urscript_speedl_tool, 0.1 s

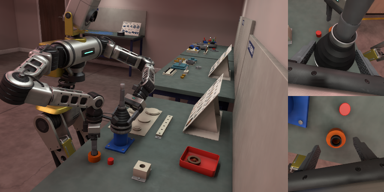R -173 566 858, 0 100 0, 18 0 -98, 80. L -71 488 985, -54 57 -61, -75 0 66, 94. Base. Camera 632, 2 35 94, 100 -7 0

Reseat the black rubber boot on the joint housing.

speedl(in_tool([0.000, 0.000, 0.000, 0.00, 0.00, 0.00]), a=5) # right
rq_move(70) # right
speedl(in_tool([0.004, 0.000, -0.003, 0.00, 0.00, 0.00]), a=5) # left
rq_move(2) # left
set_base([0.000, 0.000, 0.00])
